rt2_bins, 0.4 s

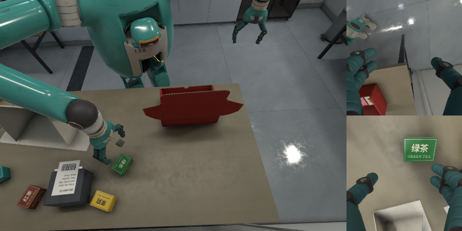R 427 -317 904, 0 1 -100, 55 -83 -1, 86, tips 0 -52 146, 12 51 147, -12 51 147. L 308 425 972, 0 0 -100, 70 72 0, 88, tips 0 53 145, 12 -52 147, -12 -52 147. Base. Camera 742 -234 1491, -45 25 -86, 53 85 -4

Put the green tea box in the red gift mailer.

0 157 118 123 127 128 119 79 128 128 128 128 128 128 128 128 128 128 128 128 128 128 128 77 128 128 128 128 128 128 128 128 128 128 128 128
